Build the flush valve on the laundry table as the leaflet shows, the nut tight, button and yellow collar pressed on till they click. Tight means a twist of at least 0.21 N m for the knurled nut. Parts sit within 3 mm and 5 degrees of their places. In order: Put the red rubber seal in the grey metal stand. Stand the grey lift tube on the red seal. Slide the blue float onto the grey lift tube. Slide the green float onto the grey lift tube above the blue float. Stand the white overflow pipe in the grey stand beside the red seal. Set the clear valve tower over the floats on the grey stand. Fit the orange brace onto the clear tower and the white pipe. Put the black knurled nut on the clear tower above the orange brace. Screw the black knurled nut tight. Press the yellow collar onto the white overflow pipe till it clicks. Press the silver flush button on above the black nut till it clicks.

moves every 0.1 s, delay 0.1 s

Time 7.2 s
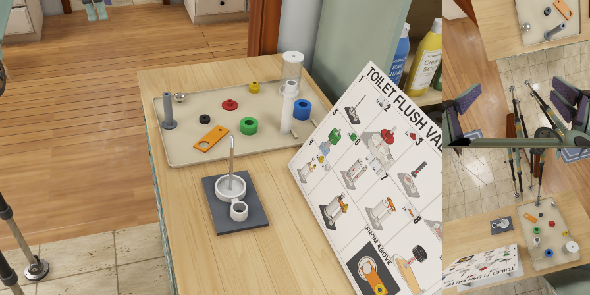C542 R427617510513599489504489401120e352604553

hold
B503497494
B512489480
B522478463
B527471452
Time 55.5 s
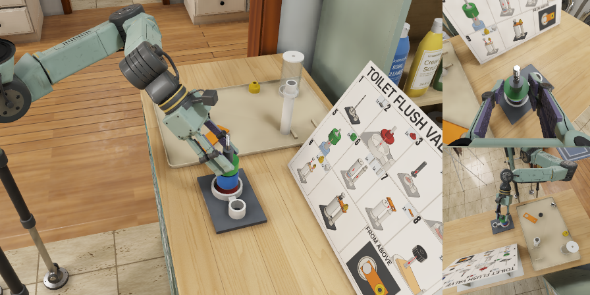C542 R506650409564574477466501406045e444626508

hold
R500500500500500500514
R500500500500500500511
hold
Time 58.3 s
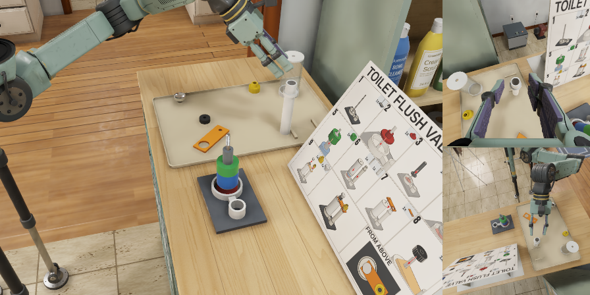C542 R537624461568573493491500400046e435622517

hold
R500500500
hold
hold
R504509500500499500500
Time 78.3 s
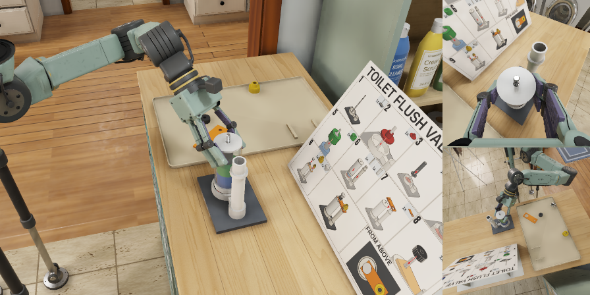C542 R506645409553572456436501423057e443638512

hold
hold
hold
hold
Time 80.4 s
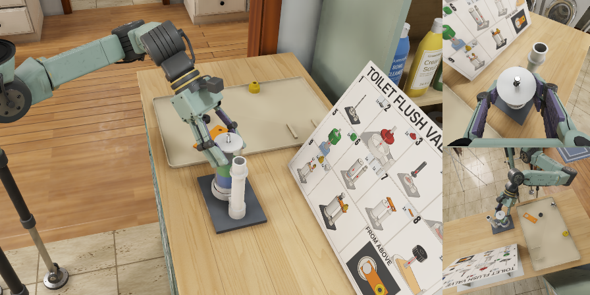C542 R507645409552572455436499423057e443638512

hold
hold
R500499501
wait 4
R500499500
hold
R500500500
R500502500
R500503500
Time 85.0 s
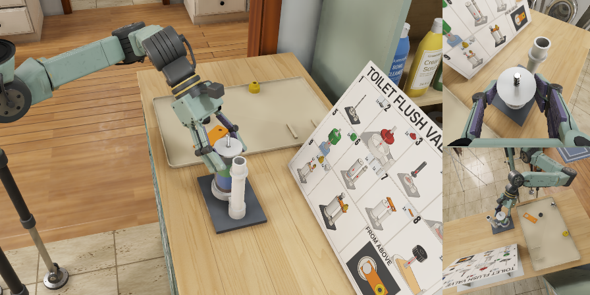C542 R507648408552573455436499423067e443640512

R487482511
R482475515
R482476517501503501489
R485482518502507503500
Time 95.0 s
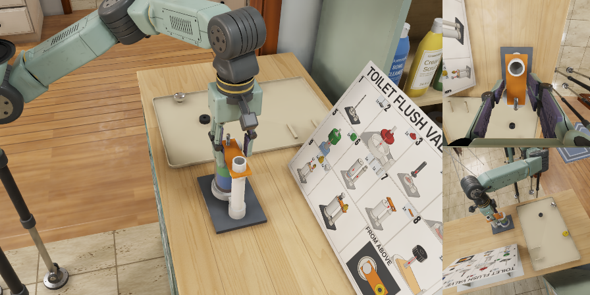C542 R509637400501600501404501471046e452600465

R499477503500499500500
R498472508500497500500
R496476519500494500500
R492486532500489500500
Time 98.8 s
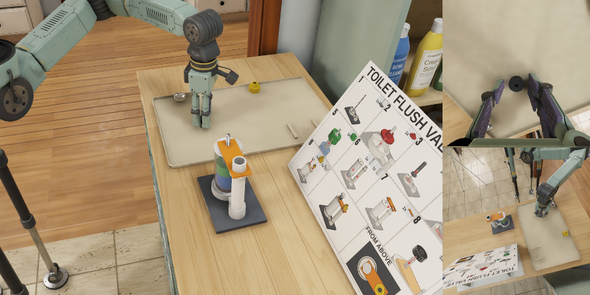C542 R492670472500600500474500403046e420615526

hold
hold
hold
hold
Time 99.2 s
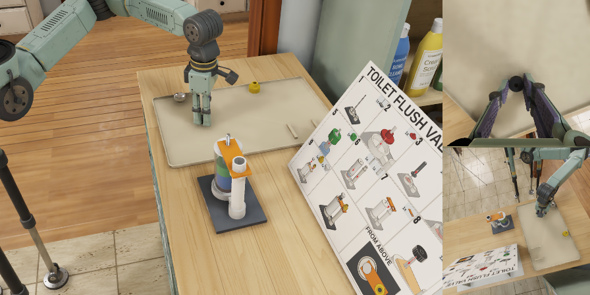C542 R492670472500600500474500403028e420615526

hold
R500500500500500500493
R500500500500500500504
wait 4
R500489499500499500500
R501478496500497500500
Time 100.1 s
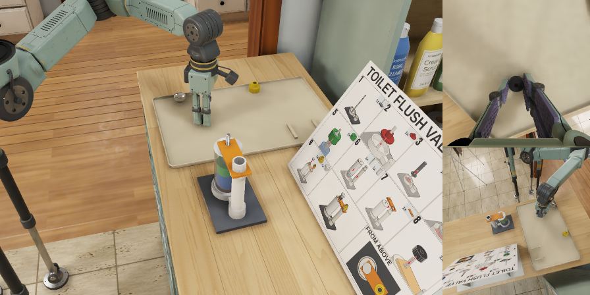C542 R492670472499600500474500403027e420615526

R503470486499488500500
R505467475498478500500e511484485
R507469466498471500500e518492483
R508471460497466499500e520490479
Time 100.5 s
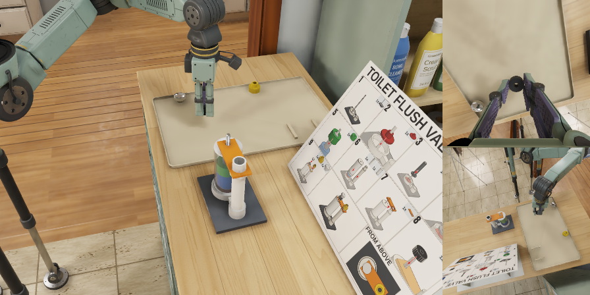C542 R494657464500600498497498400027e422609522

R508474458497464499500e519491478
R509474459497463499500e519491477
R509474458497462499500e520493475
R509473458498463498500e520493473
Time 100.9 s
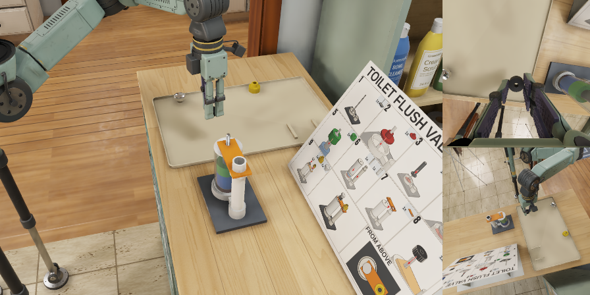C542 R497645446503600495549494413027e431605512

R508473459498463497500e521495471
R508474459498463497500e518491469
R508475459498464497500e518491465
R509474460499464497500e514486461
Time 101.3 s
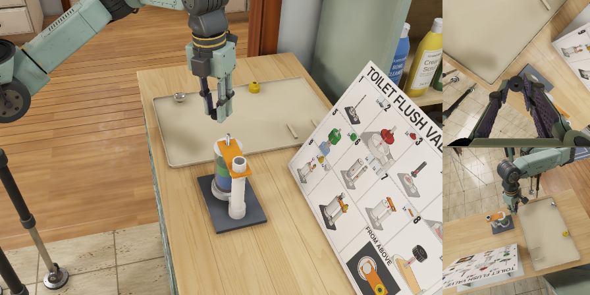C542 R501633428510599495588489453027e440601499

R508476463499466497500e512487460
R507478464499468497500e512491460
R506490473500475497500e509495470
R504500480500482498500
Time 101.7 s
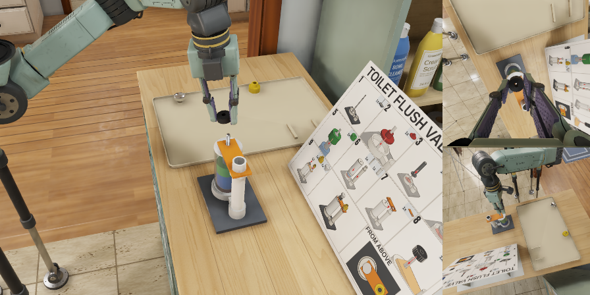C542 R504623412514599500599486499027e446597482

R503508489500490499500
R501511496500496500500
R500509500
R500504500
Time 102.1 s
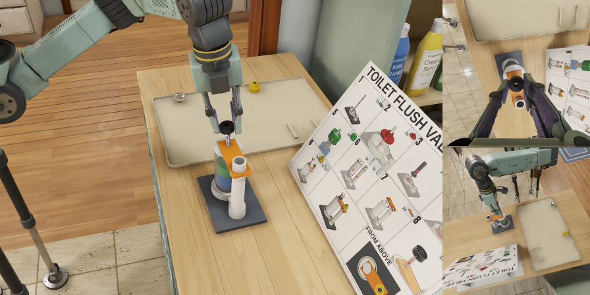C542 R505627408515599503598484512027e447596476

R500501500
hold
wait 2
R500501500
R500503499499500499500
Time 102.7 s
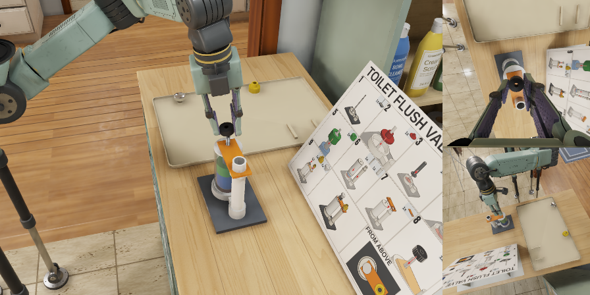C542 R505627408515599503598485512027e448597477

R501504499
R501504500499500500500
hold
R500501500
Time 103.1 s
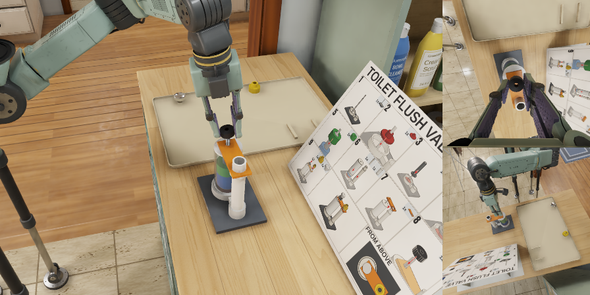C542 R505629408516599501598484512027e448598478

R501501500
hold
hold
R501500500500500501500
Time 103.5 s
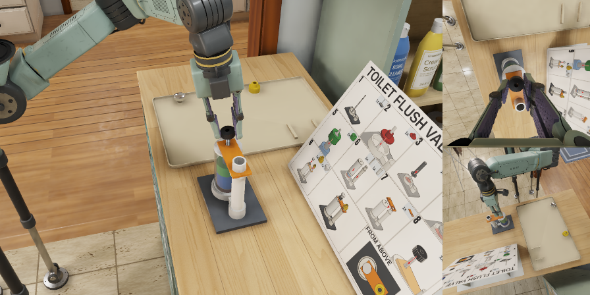C542 R506629408516599501598484512027e448598478

R501501500500500503500
R501502500499500505500
R501503500499500507500
R501503500499500507500
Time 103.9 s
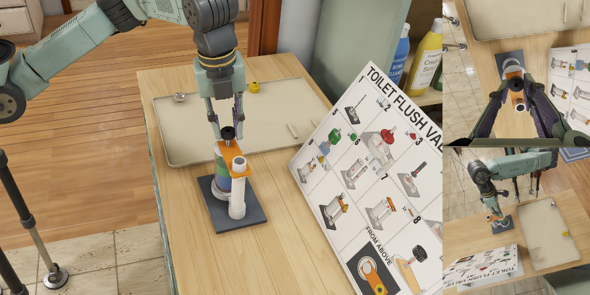C542 R506630408511599501599489513027e449599477

R501504500499500506500
R501505500500500505500
R500505500500500503500
R500506500
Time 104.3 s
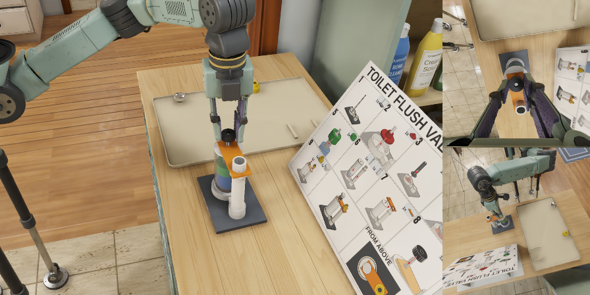C542 R506631408502600500599498513027e451601474

R500505500
R500505500
R500504500
R500502500500500501500
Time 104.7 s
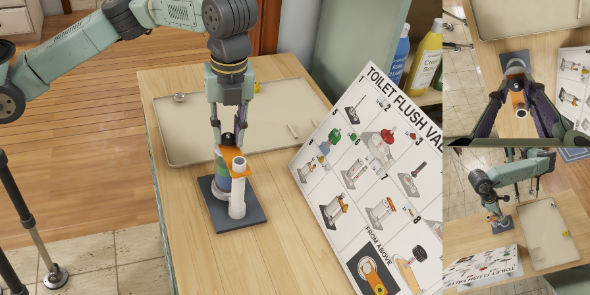C542 R506634408501600499599499513027e451602474

hold
hold
R500500500500522500500
R500500500500545500500
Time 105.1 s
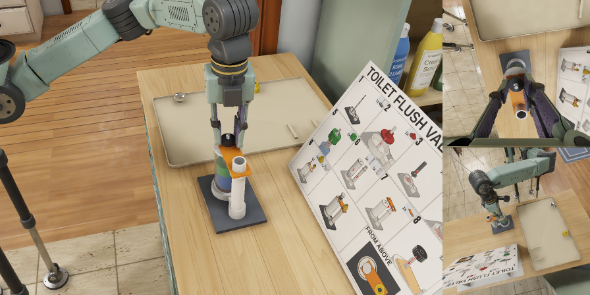C542 R506634408501600499599500513027e451602474

R500500500500553500500
R500500500500553500500
R501500500500554499500
R501500500500553499500
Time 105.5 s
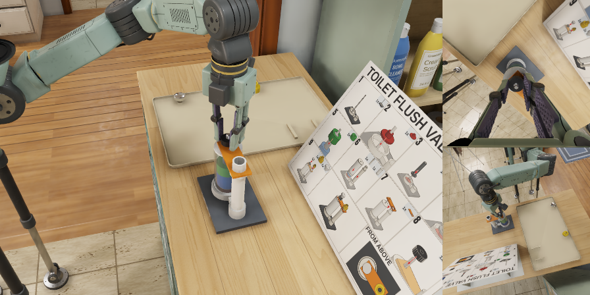C542 R506634408500600499582500443027e453605474

R501500500500554499500
R501500500500553499500
R501500500500554499500
R501500500500554499500e500500500
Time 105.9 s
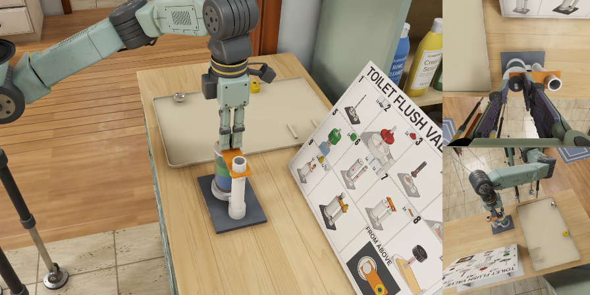C542 R506634408500600500517499401027e454608474

R501500500500554499500
R501500499500555499500
R501500499500555500500
R501500499500554500500e498495500
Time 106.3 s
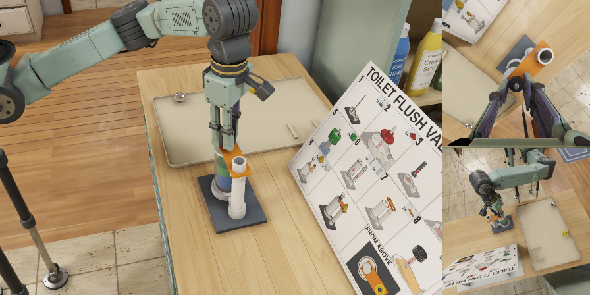C542 R506634408500600499440500420027e455609474

R501500499500554499500
R501500499500553499500
R501500499500555499500
R501500498500554499500e499497500
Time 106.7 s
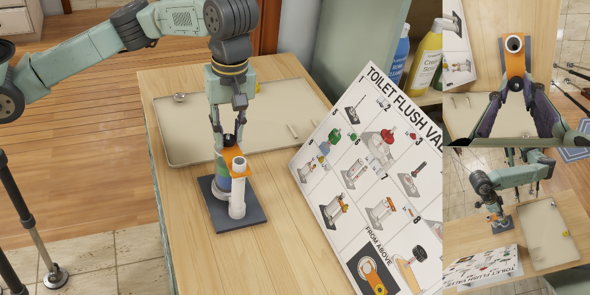C542 R506634408500600500401500488027e455609473

R501500498500553499500
R500500499500554499500
R500500499500554499500
R500500499500555500500e497495501
